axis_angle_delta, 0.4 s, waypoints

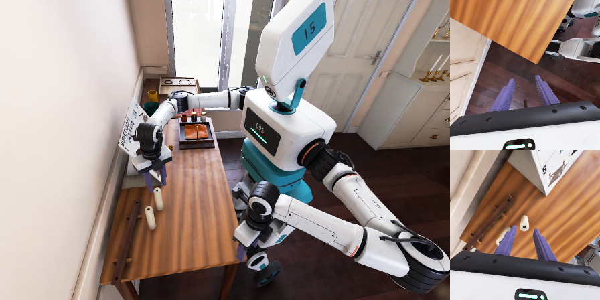R 521 -105 154, 0 0 -100, -97 -22 0, 46. L 340 280 178, 0 0 -100, -94 -33 0, 55. Base. Camera 601 499 837, -41 -65 -64, -88 47 9

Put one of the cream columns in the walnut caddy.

right position: 0.4 -0.5 -8.3; rotation: 0.77 -0.64 0.01 0.1
left position: 0.0 0.0 0.0
base: 0.0 0.0 0.0
